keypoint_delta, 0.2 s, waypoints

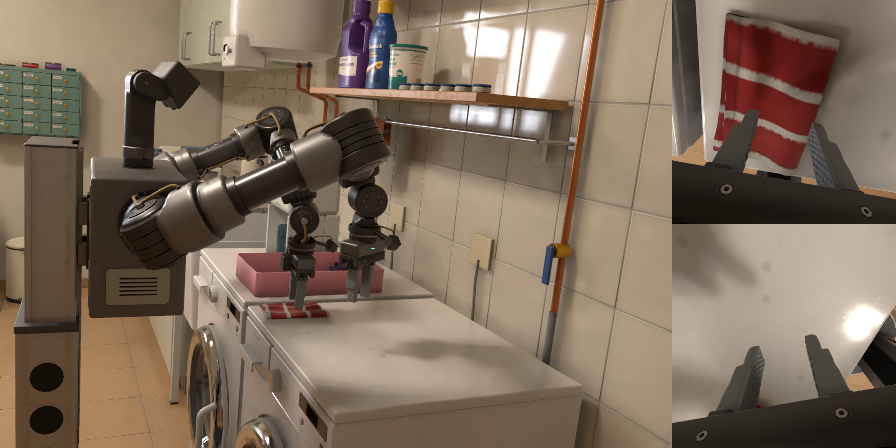R 83 402 1373, 0 100 0, -57 0 -82, 41. L -58 481 1555, -3 100 5, 31 6 -95, 49. Base. Camera 1375, 2 18 98, 100 -8 0

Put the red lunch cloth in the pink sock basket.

R500500501 L507507481500501503501499503 B500500500
